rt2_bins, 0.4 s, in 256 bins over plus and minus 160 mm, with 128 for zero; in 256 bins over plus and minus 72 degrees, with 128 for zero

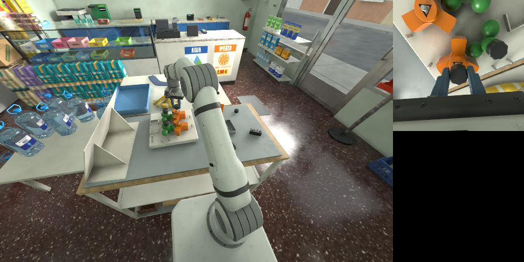R 702 139 150, 0 0 -100, 37 93 0, 31. Base. Camera 1 136 678, 66 -12 -74, -18 -98 0

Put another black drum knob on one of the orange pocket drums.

0 127 128 126 128 128 128 216 128 128 128
